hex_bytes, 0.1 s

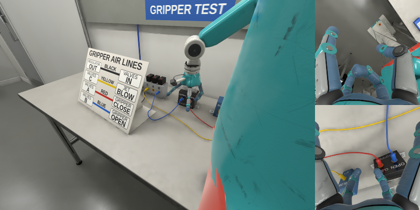R 142 308 486, 7 100 4, 25 -6 97, 109, tips 0 -95 109, 95 0 109, 0 28 123, -28 0 123. L -311 -187 57, 0 100 0, 54 0 84, 50, tips 0 32 123, 73 0 123, 0 -32 123, 17 0 79. Base. Head -57 35. Camera 412, 0 58 81, 100 0 0

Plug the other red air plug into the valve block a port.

7E57E97C08147EC9402198008008008008008008008008008008008008008008008008008009BA800800800800800800800800800800800800800800800800800
